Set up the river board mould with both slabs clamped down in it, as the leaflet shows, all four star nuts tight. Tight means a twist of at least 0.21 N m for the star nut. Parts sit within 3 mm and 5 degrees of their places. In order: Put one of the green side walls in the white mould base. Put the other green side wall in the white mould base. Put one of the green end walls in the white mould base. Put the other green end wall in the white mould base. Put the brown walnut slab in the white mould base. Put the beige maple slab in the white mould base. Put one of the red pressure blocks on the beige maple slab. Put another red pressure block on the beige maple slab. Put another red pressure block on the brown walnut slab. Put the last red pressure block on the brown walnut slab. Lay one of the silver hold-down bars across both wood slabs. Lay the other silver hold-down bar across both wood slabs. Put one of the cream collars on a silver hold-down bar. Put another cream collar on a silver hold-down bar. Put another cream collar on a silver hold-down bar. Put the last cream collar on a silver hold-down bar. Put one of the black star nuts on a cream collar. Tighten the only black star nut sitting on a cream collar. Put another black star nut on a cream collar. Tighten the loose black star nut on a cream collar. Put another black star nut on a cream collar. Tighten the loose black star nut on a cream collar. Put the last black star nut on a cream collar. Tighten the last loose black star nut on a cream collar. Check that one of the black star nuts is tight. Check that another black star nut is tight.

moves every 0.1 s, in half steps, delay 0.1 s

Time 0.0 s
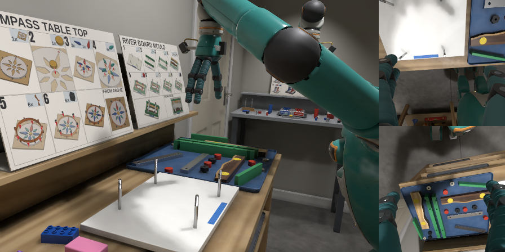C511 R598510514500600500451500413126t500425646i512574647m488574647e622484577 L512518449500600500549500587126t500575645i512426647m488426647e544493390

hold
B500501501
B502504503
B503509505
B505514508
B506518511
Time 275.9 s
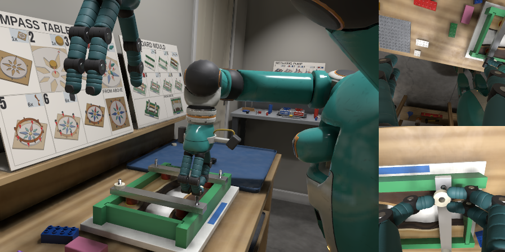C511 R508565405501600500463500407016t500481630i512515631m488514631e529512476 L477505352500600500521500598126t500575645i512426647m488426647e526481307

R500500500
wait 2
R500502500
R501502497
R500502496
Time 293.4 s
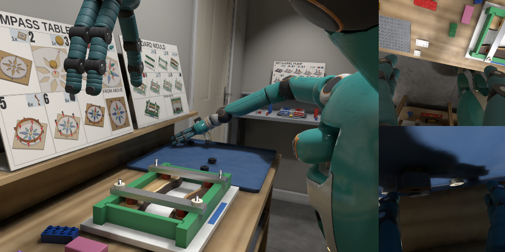C511 R495582596421555526463490408126t500425646i512574647m488575647e600516550 L477505352500600500521500598126t500575645i512426647m488426647e526481307

R510502493
R512502492t500500499
R510502493
R509502495
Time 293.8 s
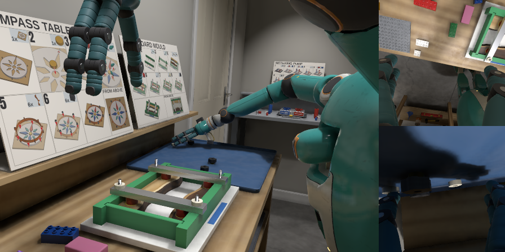C511 R498582595421555526463490408126t500426646i512574647m488575647e602514551 L477505352500600500521500598126t500575645i512426647m488426647e526481307

R507502496
R504502498
hold
Rt500499500
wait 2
R502502499
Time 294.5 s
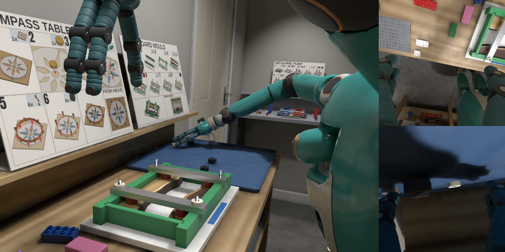C511 R499582594421555526463490408126t500425645i512574647m488575647e604513551 L477505351500600500521500598126t500575645i512426647m488426647e526481307

R505502497
R511502495
R518502491
R521502489t500500501
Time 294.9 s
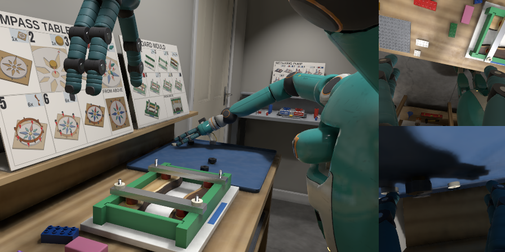C511 R501582593421555526463490408126t500424645i512574647m488575647e604512551 L477505352500600500521500598126t500575645i512426647m488426647e526481307

R521502489
R520502487
R520502487t500501500
R523502488
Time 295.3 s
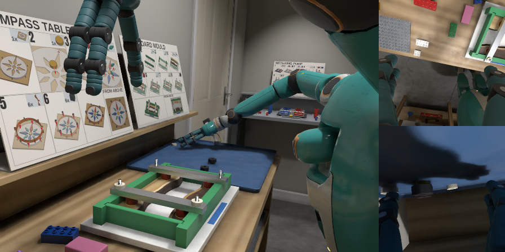C511 R505582591421555526463490408126t500424646i512574647m488575647e608509551 L477505352500600500521500598126t500575645i512426647m488426647e526481307

R522502486t500501500
R520502486
R519502484
R519502484t500501500
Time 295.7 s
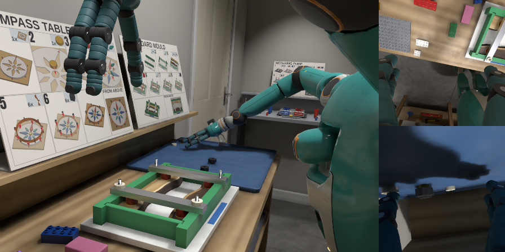C511 R510582588421555526463490408126t500425646i512574647m488575647e611506551 L477505352500600500521500598126t500575645i512426647m488426647e526481307

R518502482
R515502481
R514502479
R511502478
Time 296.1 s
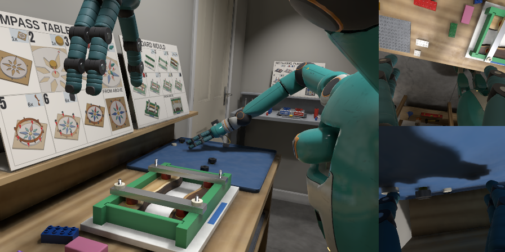C511 R514582584421555526463490408126t500425645i512574647m488575647e614502550 L477505352500600500521500598126t500575645i512426647m488426647e526481307

R511502477
R510502475
R511502477
R509500478
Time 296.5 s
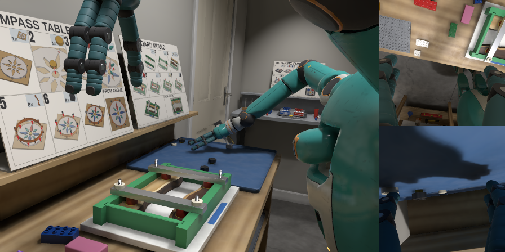C511 R517582580421555526463490408126t500425645i512574647m488575647e615500549 L477505352500600500521500598126t500575645i512426647m488426647e526481307

R509502478
R510502475
R511502477
R509500478
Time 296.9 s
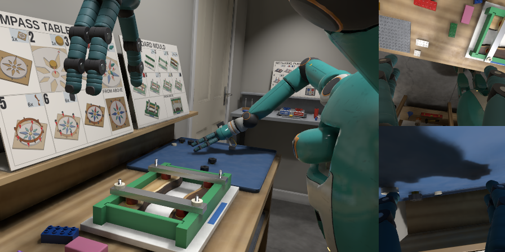C511 R519582575421556526463490408126t500425645i512574647m488575647e617498549 L477505352500600500521500598126t500575645i512426647m488426647e526481307

R509502478
R508502480
R504502487
R503502492
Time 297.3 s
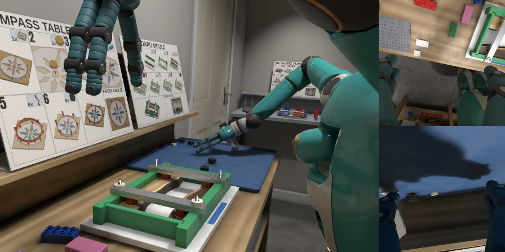C511 R521582571421556526463490408126t500425645i512574647m488575647e618496548 L477505352500600500521500598126t500575645i512426647m488426647e526481307

hold
hold
R500500500500500500500
R500494500498500501500
R496486497496500500500
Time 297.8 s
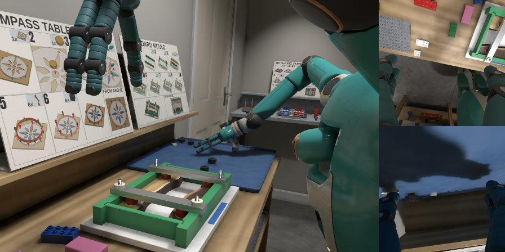C511 R521582570421556526463490408126t500425645i512574647m488575647e618496548 L477505352500600500521500598126t500575645i512426647m488426647e526481307

R485476497496498502500
R475470495496498502500
R474480498t500499500
R479494498
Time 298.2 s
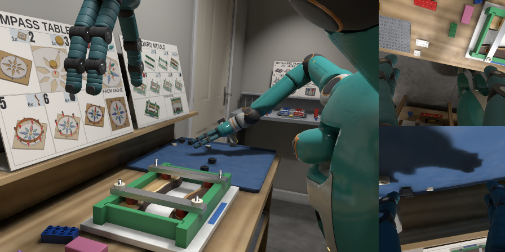C511 R518577569420556524464487408126t500425646i512574647m488575647e619494548 L477505352500600500521500598126t500575645i512426647m488426647e526481307

R481500498
R482502500
R481500498e483504502
R478500496
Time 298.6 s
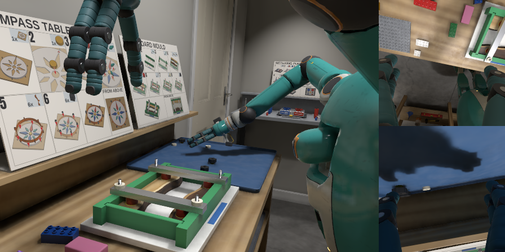C511 R514577569420556523464487408126t500424645i512574647m488575647e617496548 L477505352500600500521500598126t500575645i512426647m488426647e526481307

R472500494e468496499
R473504496
R469496496
R465496498
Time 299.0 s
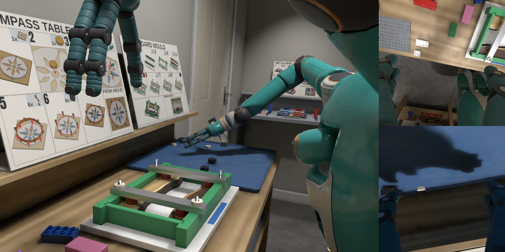C511 R508577568420556523464487408126t500424645i512574647m488575647e612496549 L477505352500600500521500598126t500575645i512426647m488426647e526481307

R458502497
R449500497
R449502501
R449504506
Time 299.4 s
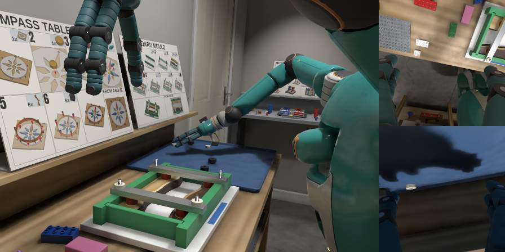C511 R498577567420556523464487408126t500424645i512574647m488575647e602495548 L477505352500600500521500598126t500575645i512426647m488426647e526481307

R451508509
R460506509
R474504507
R486502503
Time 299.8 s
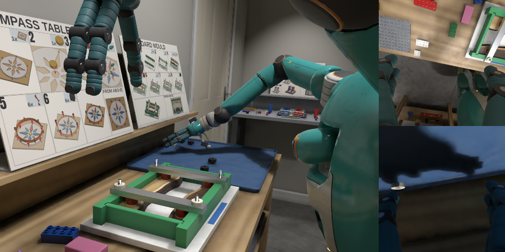C511 R488579569420556523464487408126t500424645i512574647m488575647e591497547 L477505352500600500521500598126t500575645i512426647m488426647e526481307

hold
hold
hold
R499500503
R495502503
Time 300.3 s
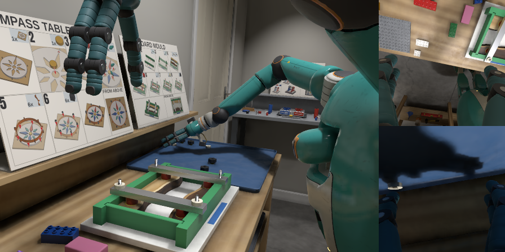C511 R487579570420556523464487408126t500424645i512574647m488575647e589497546 L477505352500600500521500598126t500575645i512426647m488426647e526481307

R493504504502500499500
R491504505
R491504505
R491504505
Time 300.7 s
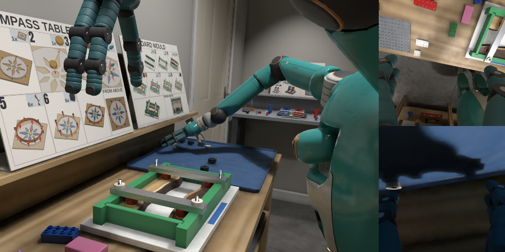C511 R486579571421556524464488408126t500424645i512574647m488575647e588498546 L477505352500600500521500598126t500575645i512426647m488426647e526481307

R490504503501502502500e484498495
R490506503
R490504503502500499500
R493504504
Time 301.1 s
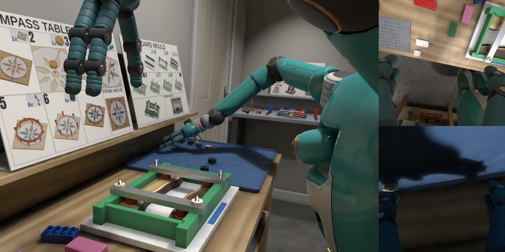C511 R483581571420555525463489408126t500424645i512574647m488575647e585498545 L477505352500600500521500598126t500575645i512426647m488426647e526481307

R495506503
hold
R498502501
R500502500
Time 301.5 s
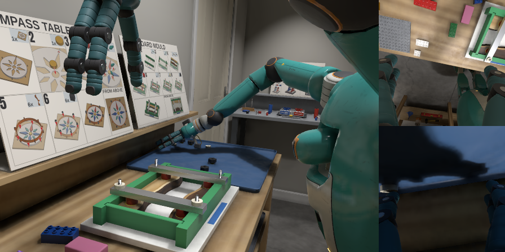C511 R482581572421556525463489408126t500424645i512574647m488575647e583499545 L477505352500600500521500598126t500575645i512426647m488426647e526481307

R500504500
hold
R500502500
R500504500t500501500
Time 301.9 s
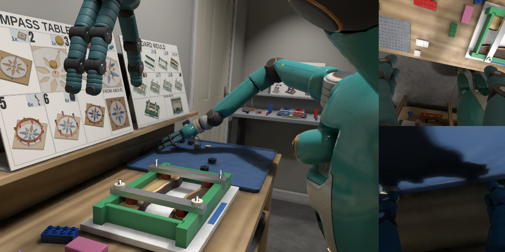C511 R482582572421556525463489408126t500424645i512574647m488575647e583500545 L477505352500600500521500598126t500575645i512426647m488426647e526481307

hold
R502504499
R502504499
R500500500
hold
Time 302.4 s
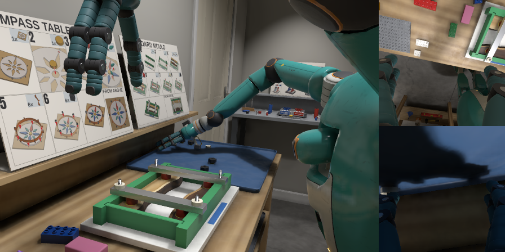C511 R483582572421555525463490408126t500425645i512574647m488575647e583500545 L477505352500600500521500598126t500575645i512426647m488426647e526481307

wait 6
R500502500
hold
hold
R502502499
R504502495
R510502493
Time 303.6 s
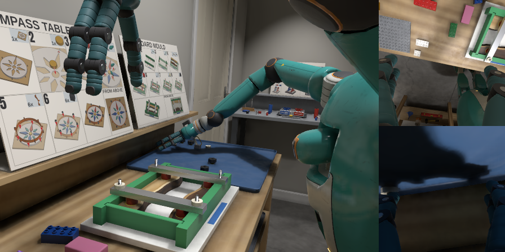C511 R483582572421555525463490408126t500425645i512574647m488575647e583500545 L477505352500600500521500598126t500575645i512426647m488426647e526481307

R513502491
R517502489
R520502487t500501501
R522502486
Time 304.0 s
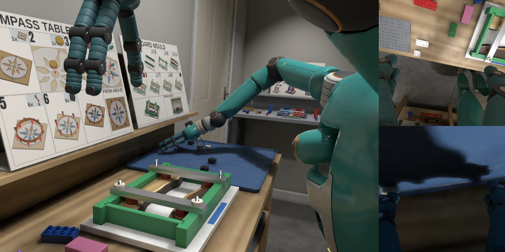C511 R486582570421555525463490407126t500425645i512574647m488575647e585498545 L477505352500600500521500598126t500575645i512426647m488426647e526481307

R520502487
R520502487
R522502486
R522502486
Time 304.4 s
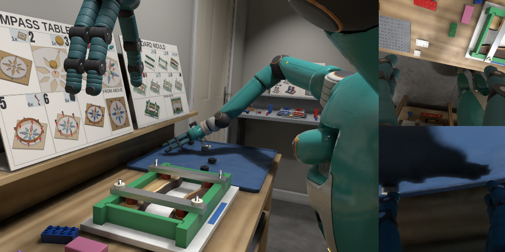C511 R490582567421555525463490407126t500425646i512574647m488575647e588497546 L477505352500600500521500598126t500575645i512426647m488426647e526481307

R522502486
R522502486t500500499
R520502487
R520502487
